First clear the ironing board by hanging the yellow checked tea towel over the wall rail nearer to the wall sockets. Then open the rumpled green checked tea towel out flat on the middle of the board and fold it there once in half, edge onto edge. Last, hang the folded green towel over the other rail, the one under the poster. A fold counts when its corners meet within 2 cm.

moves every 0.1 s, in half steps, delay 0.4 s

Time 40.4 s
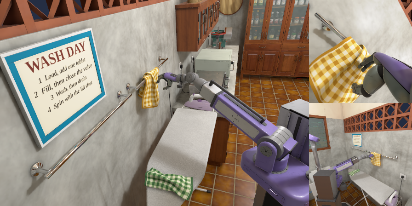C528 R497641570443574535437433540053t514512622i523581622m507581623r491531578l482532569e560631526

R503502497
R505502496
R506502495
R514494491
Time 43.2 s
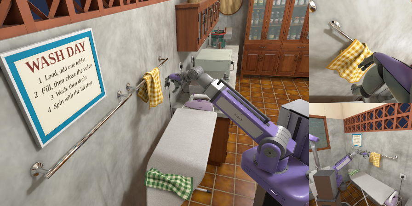C528 R510637546471591531438458566050t515515622i524580623m506580623r491531578l482532570e561616501

hold
hold
hold
hold
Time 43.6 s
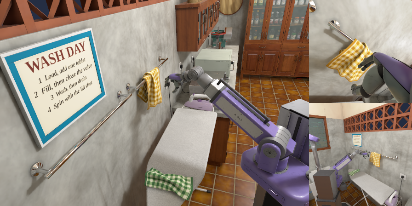C528 R510637546471591531438458566050t515515622i524580623m506580623r491531578l482532570e561616501

R497514484496506498500i500499500m500499500
R493530467492512496500t500503500i500495500m500495500
R489548447488520495500
R487560435485528494500t500503500i500495500m500495500
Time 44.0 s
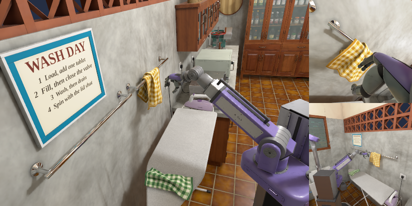C528 R510637546471591531438458566050t515515622i524580623m506580623r491531578l482532570e561616501

R485570426484532493500t500503500i500495500m500495500
R483572423484532493500i500494500m500495500
R484574422482532491500t500502500i500494500m500495500
R484574422481532493500t500504500i500494500m500495500
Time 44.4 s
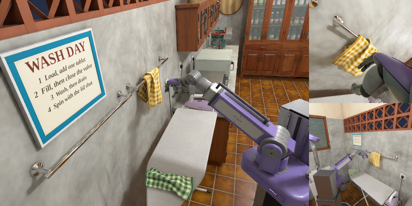C528 R509646537477594527447465577043t515517622i524575623m506575623r491531578l482532570e556622492

R485574423481532493500t500505500i500494500m500495500
R485574423481532493500t500505500i500494500m500495500
R487576425481532493500t500505500i500494499m500495500
R485578426481532493500t500505500i500494499m500495500
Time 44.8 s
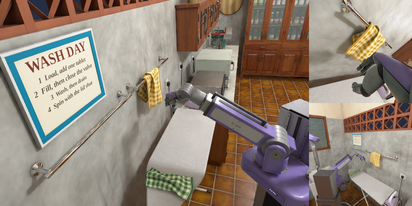C528 R506662521487597520465477591033t515520622i524568623m506569623r491531578l482532570e546630478

R486580428481530495500t500505500m500495500
R488580429481528495500t500506500m500495500
R490582432482528497500t500506500i500497500m500495500
R492584434482526497500t499506500i500496499m500495500
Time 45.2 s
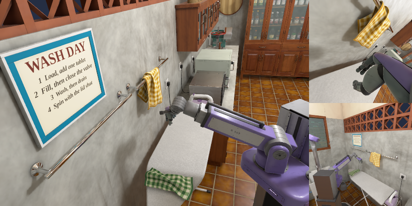C528 R503678505495599509487490599020t515526622i524561622m506563623r491531578l482532570e536639468

R493584438483524499500t499506500i500495499m500495500
R493586438483524499500t500505500i500496499m500495500
R495586441483524501500t500506500i500497499m500496500
R496586443484522503500t500506500
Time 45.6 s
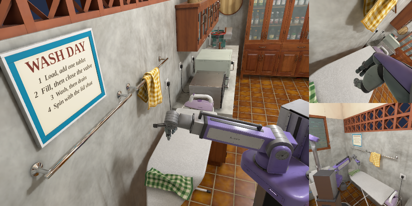C528 R501695490497600498507502600009t515533622i524557622m506557623r491531578l482532570e528650460

R496586446486522502500t500506500
R496580449486520502500t500505498i499499500m500497499r500500499
R497566459488516502500t502518491i498491497m499490495r500499497l501500498
R498548470491512502500t505532479i495483492m498482489r500499496l501499496
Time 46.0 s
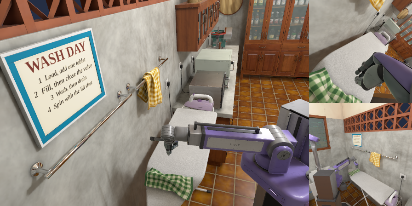C528 R500714477495599488524513596000t515540622i524552620m506552623r491531578l482532570e524663454

R500526484t504526485i497487494m498486492r500499496l502499496
Rt502515493i497493497m499493496r500499496l502499496
Rt501504499i498500500m500499500r500499496l501500496
Rt500498501i498503501m500502501r500499496l501499496
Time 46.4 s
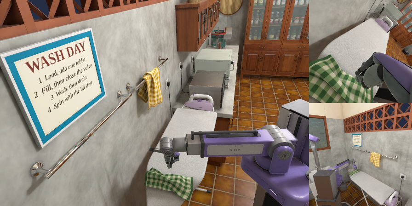C528 R499728468492598481535520591000t515544621i524550620m506549622r491531577l483532568e521673450

R500500500t501500499i500501500m499501500r500499496l500500498
Rt501502499r500500497l500501500
R500502500m499499499l500501501
R500516500l500500502
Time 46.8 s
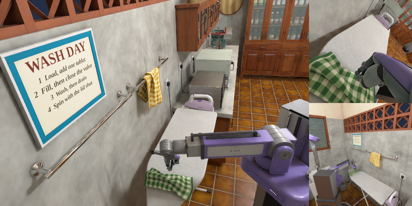C528 R499729467492598481536521591000t515544621i524551620m506551623r492529572l484531563e521674449

R500534497t501502499i499499500l500500502
R499548496m501499500
R499554496
R499554496i500498499
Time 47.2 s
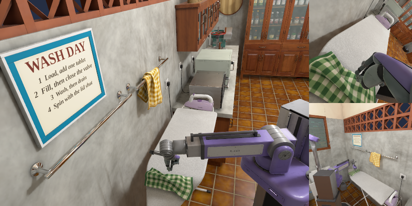C528 R499731467492598481536521591000t515544621i525552620m505551622r492529571l483531562e521675449

R500552497m500498499
R506540513t502508497i499495498m499493498r500500499l500500502
R514528535t504525487i496488495m498486493l500500501
R523516562502502499500t507540473i494482491m498481488r500500497l501500499
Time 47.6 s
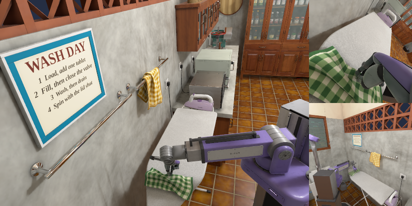C528 R498741466492598481536521591000t515543621i524552620m506551623r492529571l483531562e521684449

R530512582503502497500t508545468i494482490m498482487r500499496l501500497
R533512595506500498500r500499496l501500497
R534510597506500498500r500499496l501500497
R535512598506500498500i495484491r500500496
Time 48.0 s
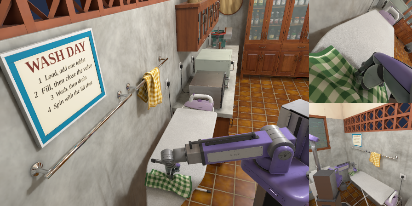C528 R500746472492598480536521591000t515540622i523546618m506543620r492529570l483531563e522688453

R534512597506500498500l501500498
R534512597507502496500r500500497
R533512595507502496500t509545468
R534512597507500496500
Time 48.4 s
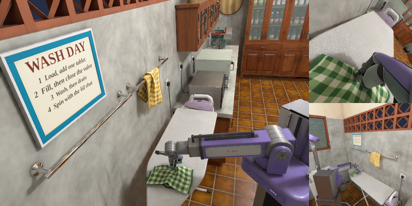C528 R507746490492598482536520591000t515541622i522545618m505542619r492528566l483531558e528688467

R534512597
R534512597506500498500r499501498
R535512598507502496500
R535512598507502496500
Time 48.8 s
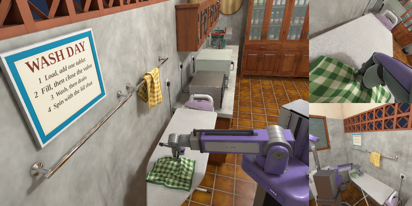C528 R513746508493598484536517592000t515541622i522545618m505542619r492528564l483531557e533688481

R535514598507500496500
R534514597507500496500m497484488
R534514597
R535514598506500498500i494484490
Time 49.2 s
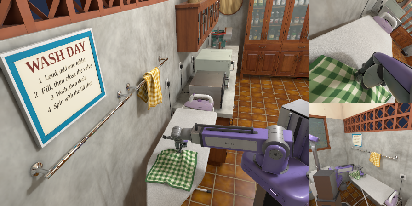C528 R520746526494599486537515592000t515541622i522545618m505542619r492529564l483531557e537689495

R534514597507500496500
R535514598
R534514597507502496500m497484488
R534514597
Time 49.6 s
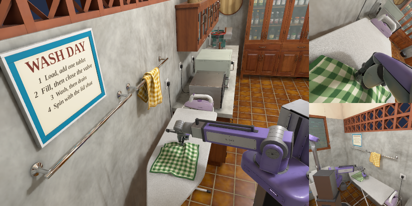C528 R526746544495599488536513592000t515541622i522545618m505542619r492529564l483531557e542689509

R535514598507500496500
R535516598
R536516595506500498500
R534516597506502498500
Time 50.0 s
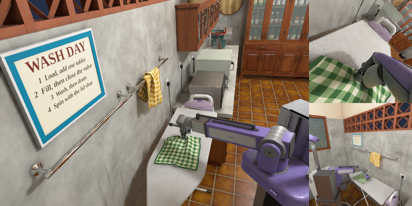C528 R533746563496599490537511592000t515542622i523545618m505542619r492529564l483531557e546690524

R535516598507502496500
R535516598507500496500m497484488
R535516598507500496500
R535516598
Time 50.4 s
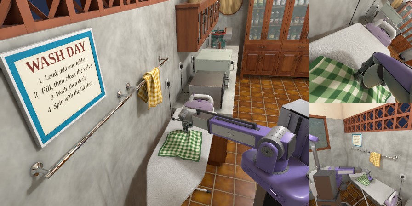C528 R539746581497600492537509593000t515542622i523545618m505541619r492529564l483531557e550690539

R535516598506500498500
R535516598506500498500
R537516597507500496500t508544468
R537518597
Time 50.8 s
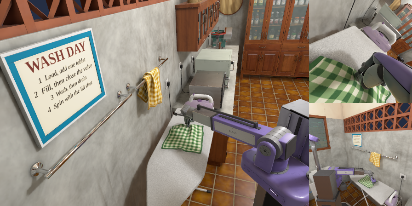C528 R546746599498600495537506593000t515542622i523546618m505541619r492529564l483531557e554691555

R534516594506502498500
R529500575506502498500
R519480547
R503458510
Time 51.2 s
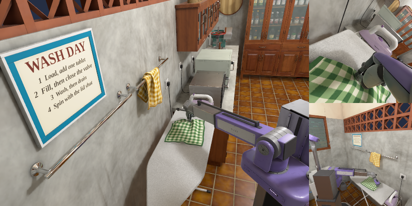C528 R552746617499600497536503593000t515542621i523546618m505541619r492529564l483531557e558692571

R489440475t508543468
R473446437
R461470410
R456486398i493482489
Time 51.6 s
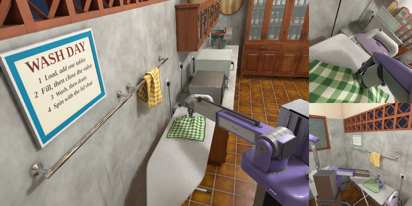C528 R556742628499600499537502593000t515544621i523547618m505542620r492529564l483531557e561689579

R455490397t500500501i500504502m501508503r500500499l500500502
R455492397i500505502m501509503r500501505l500500507
R453492394r499501509l500501509
R454492395r499502510l500501510
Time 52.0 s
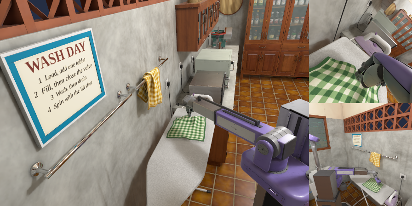C528 R549735612500600500537500593000t515544621i523547619m505542620r492529564l483531557e555683563

R454492395t500513494i498494498m500498499r500500499l501500501
R456494398t501512494i499494498m499498499l502500496
R457494403t500507496i499496499m499500500r500499496l502500496
R465494417t500501498i500499499m500504501r500499496l501500496
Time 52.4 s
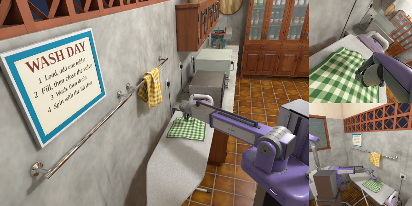C528 R539733591500600500537500593000t516544623i524552620m506548621r492530573l482531565e548681544

R471496438t499500499i500501500m500504502r500500497l501500500
R483498464t500502499i500500499r499500500l500500503
R493498485t500504498i500499499m500503501
Rm500502501
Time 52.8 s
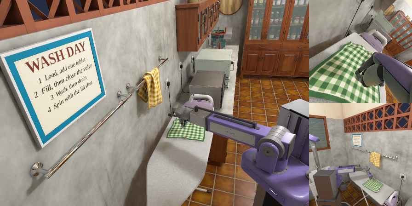C528 R531732572500600500537500593000t516544622i524552620m505547621r492529569l483531561e542680527

hold
Rr500500499
R507506499t499502499
R520522496t499498500i500512503m500504502r500502507l500502508
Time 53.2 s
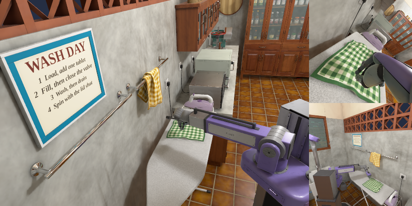C528 R529732567500600500537500593000t516544621i525553620m505548621r491529571l483531563e541680523

R530538496t499500499m500503501r500501504l500501505
R535552495r500501500l500501502
R529556494i499503500r500499496l501500498
R517554496t501514493i498492498m499494497r500499496l501500498
R502542490t504529482i497482495m498486491r500499496l501500498
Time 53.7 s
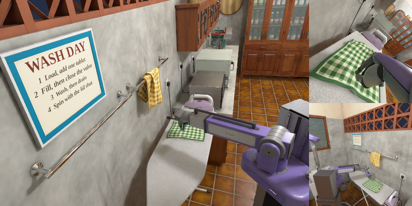C528 R532735567500600499537501593000t517544621i525558622m505549622r492530575l482531566e544683523

R487524472t505534475i497479492m498482487r500499496l501500496
R474508451t504526480i497482493m498487490r500499496
R464510436t504525480i496479492m498491494r500499496l501500496
R461510428t504523481r500499496l501500496
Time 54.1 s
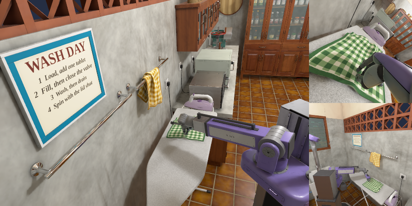C528 R536746566500600499537501593000t517550618i523560622m504548621r492530573l483531565e547692522

R460508427r500499496
R460508424t505524481i496476491m499493496r500500496l500500497
R460508424r500500497
R461508426i494477492r500500497
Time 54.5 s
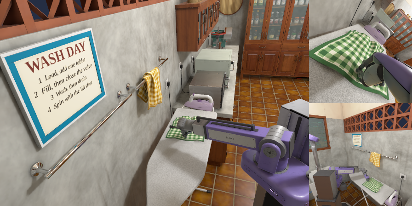C528 R532747557500600501538499593000t517558614i524563622m505538614r492529569l483531560e543693512

R461506428t503518487i491483493m499491496r500500498l501500500
R461504428t503517489i492485494
R461506426i492484493
R464502429t505518486i494479491m498490493
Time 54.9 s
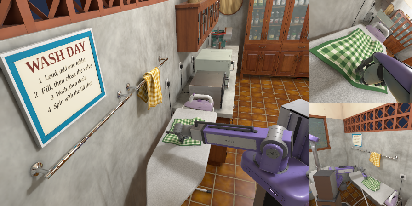C528 R524748542500600501538499593000t518567609i528553620m504536614r492528565l483531557e537693500

R467494436t507518485i497476490
R470478455i496477490
R476454481i494480491m498490492
R470442504
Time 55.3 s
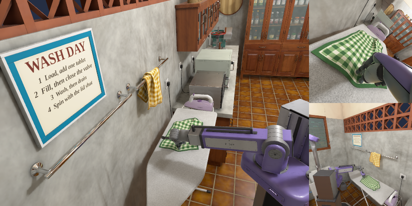C528 R517747529500600501538499593000t514568611i522557622m505536617r492528564l483531556e531693489

R453450519
R440464525
R441478523t499476511i500504500m501516507r499501502l500500505
R457488518t498476512r499502507l500500509
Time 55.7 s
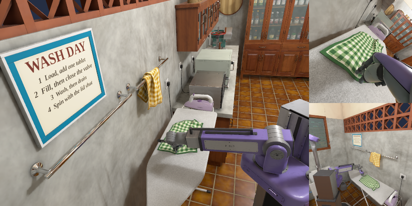C528 R511741521500600500537500593000t516568611i524554621m505536616r492528564l483531556e526686485

R479494510t498482510i500500499m500512506r499502508l500500509
Rt499494504i499493496m499505502r500500497l501500499
Rt498486508i500498498m499509504r500499496l501500496
R502498499t497480511i500502499m499511505l501500496
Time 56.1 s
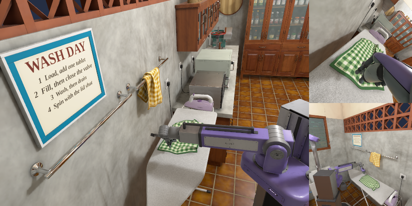C528 R500735526500600499537501593000t516567611i525556621m505538617r492529566l483531558e515682490

Ri501504500m499511505r500500497
Rt496481511m499509504r500500499l500500502
R512500498500502500500r500501500l500500503
R531502497500510500500t497484508m499506502r500501501l500500504
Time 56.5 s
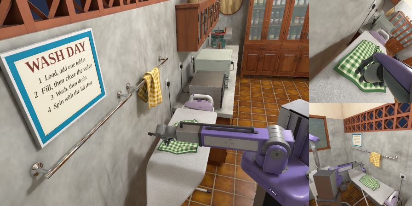C528 R498734527500600500537500593000t516567612i526554619m505541617r492529568l483531559e515682491

R559506495500520500500r500500501
R584510495500528500500t498488504
R603512492500532500500m499504502
R610512491499536498500r499500500l501501502
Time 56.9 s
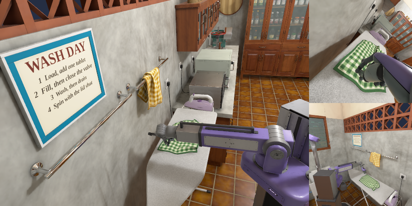C528 R500734527500600500538500592000t515559619i527556619m504547620r492529568l483531560e516682490

R612516490499538498500i501502500
R606522492499536498500
R586530493500528497500t497489504r500500499l501500501
R556544495500520497500
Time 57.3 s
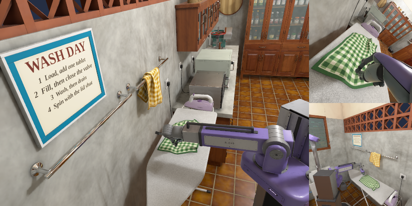C528 R517737525499600500556501583000t515558619i527556619m504547620r492529570l483531562e530684490

R526548491t497490504
R505538481t498500500i499498500m499497500r500500499l501500501
R490520464t502516489i497490498m498488495
R482508447t505529476i494482495m498481489r500500497l501500499
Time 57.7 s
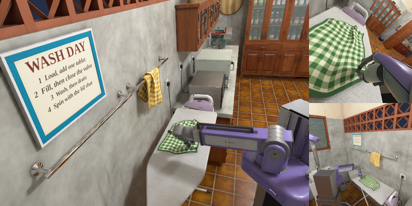C528 R537742524499600500573501568000t515557619i527557618m504547620r492530571l483531563e542689491

R476508437t506530473i494481493m497480487r500499496l501500497
R473508434498498501500t503527476i492485494l501500497
R475506432t504520482m498490493r500499496l501500497
R476506431497498500500i498481492r500500496l501500497
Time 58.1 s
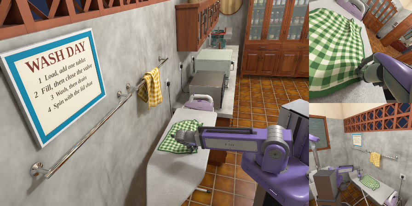C528 R538748519500600500575500566000t516560617i527555619m506545620r492530571l483531563e541692486

R476506431497498500500
R475506432i499481492r500500497
R475506432497498500500t508521481i498480491m499492494
R475506432497496500500i497480491
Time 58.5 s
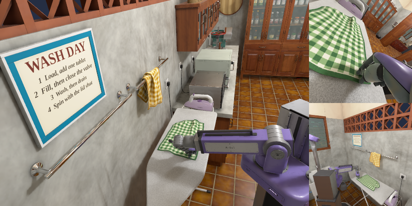C528 R533748507500600501574500567000t513566613i520554620m504534614r492529567l483530559e537693475

R478494446
R481472471496498501500t507520482
R474452501496494501500
R458448525498488501500
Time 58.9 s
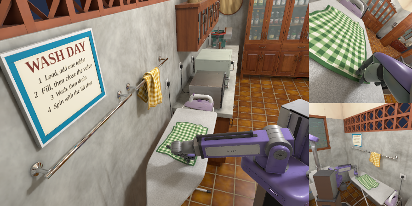C528 R529748494500600501574499568000t515567612i523554621m504535615r493529564l483530557e534693465

R438458539500482500500
R422472547500478500500
R413480552500476500500t500481509i500504501m501515507r499501501l501501503
R410482552501476502500t499480510i501505501m501516508r499501504l500501506
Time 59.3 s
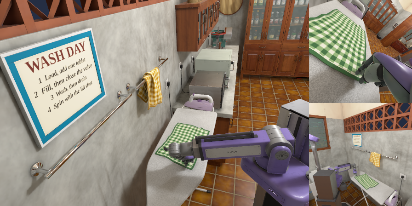C528 R523741490500600500571500570000t515567612i523552620m505535615r493529564l483530557e530686464

R421482546501478502500t502502498i499491495m500503501
R436486538501480502500t500496502i499494496m499506502r500500496l501500498
R458490528501486502500t498488507i500500498m499510504r500500496
R479494515t496481511i500506500m499513506
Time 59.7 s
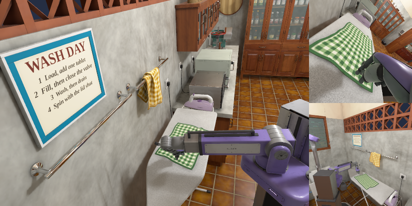C528 R507735499501600499560500580000t515565613i524555621m505537616r492529565l483531558e516682470

Ri501505500l501500501
Rr500500501l501500504
Ri501503500m499508503r499500503l501500505
R501500502t496483507i501500500m498507503l501500503
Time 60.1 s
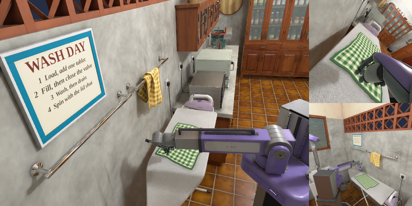C528 R496733506501600499550500587000t516565613i525553618m505540616r492529565l483531557e509681475

R507500518500492500500t496478508i502505501m498510503r499500503l500501505
R516498541500484500500t497474506i502509501m499520503r500500505l500501505
R527498569501474502500t497465506i502517502m498525503r500500506
R533496590501468502500i501516502m499521501r500500505l500500506
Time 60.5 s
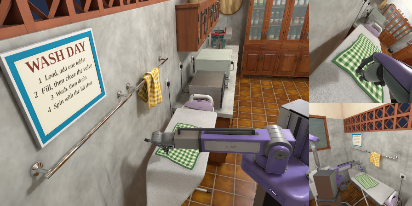C528 R495733507500600500550500587000t515560618i526556618m504546619r492529568l483531560e509681475

R538496601503464500500t499482500i500511502m500513500r500501503l500500505
R539496608503462500500t501491499i498505502m501507500r500501502
R539498608504460502500t501496498i497502501m502503500r500501501l500501502
R540496610504460502500t502499498i497500501m502501500r500501501l500501502
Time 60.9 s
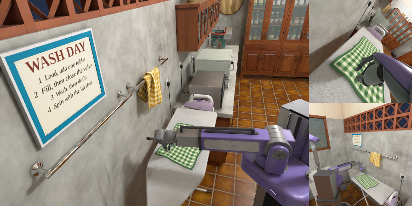C528 R499733517500600500538500593021t512531625i528568620m502567623r492529574l483531565e517681484

R540498607506460500500m502499500
R539498608506460500500m502499500
R536502608504460502500i499500500
R534502612504460502500
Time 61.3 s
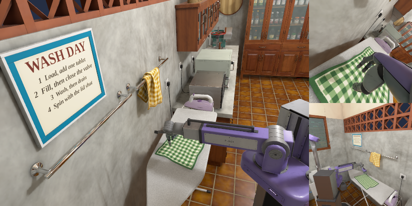C528 R506733539500600500511500599041t513519624i526576622m503576622r492531577l482531569e531681501

R533504611504460502500t501500499i499499501m501500501
R530508611504462502500
R529510612504462502500
R526512612501462502500
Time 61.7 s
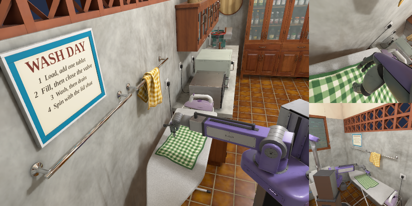C528 R514733561499600502482498598041t514520623i525576622m506576622r492531578l482532570e543681520

R526514612501462502500
R524518610503462503500
R522528594504466502500
R516540572503474500500
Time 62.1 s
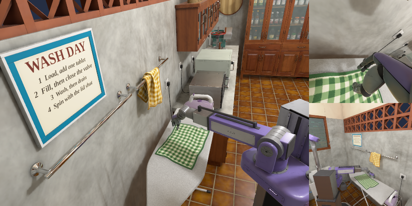C528 R520735584498600503456497590040t515520622i524575623m506576623r492531578l482532570e553684543

R506546542501486502500
R498544520501494502500
R476528509
R458510512
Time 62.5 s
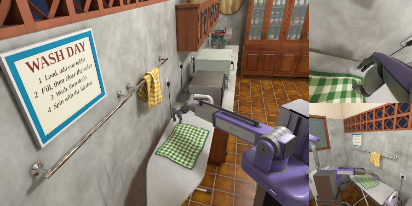C528 R524740605497600503435496576040t515520622i524575623m506576623r492531578l482532570e560689564

R443508513t502505500
R439508517t505508500
R438508516t507510500
R439506515t508512499
